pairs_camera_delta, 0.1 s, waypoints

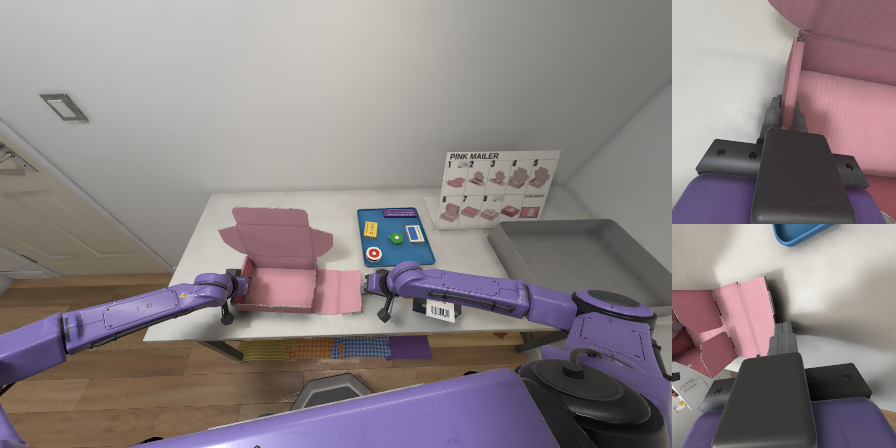R 92 216 731, -44 37 82, 88 33 33, 0. L -304 193 752, 1 15 99, 100 6 -2, 14. Base. Head -9 50. Camera 726, 0 -64 -77

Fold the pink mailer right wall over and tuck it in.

R: position x=-9 y=-1 z=-2 rotation rx=-1.0 ry=-8.6 rz=+3.8 grip=+6 | L: position x=+0 y=+2 z=+4 rotation rx=+1.6 ry=-0.7 rz=+0.5 grip=-5 | base forward=+0 left=+0 turn_left=+0.0
